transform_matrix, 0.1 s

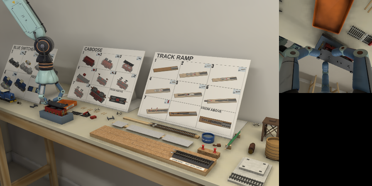R 300 -264 67, -5 0 -100, 5 -100 -1, 36, tips 0 -25 132, 23 13 132, -23 13 133. Base. Camera -335 -1304 451, 74 61 -29, 63 -78 -2
matrix: 0.997 0.051 -0.052 0.300 0.052 -0.999 0.004 -0.264 -0.052 -0.006 -0.999 0.067; gripper: 0.036; thumb: 0.000 -0.025 0.132; index: 0.023 0.013 0.132; middle: -0.023 0.013 0.133
base: 0.000 0.000 0.000

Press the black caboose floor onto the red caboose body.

matrix: 0.998 0.034 -0.045 0.300 0.034 -0.999 0.010 -0.263 -0.045 -0.011 -0.999 0.062; gripper: 0.021; thumb: 0.000 -0.023 0.131; index: 0.016 0.012 0.129; middle: -0.014 0.012 0.129
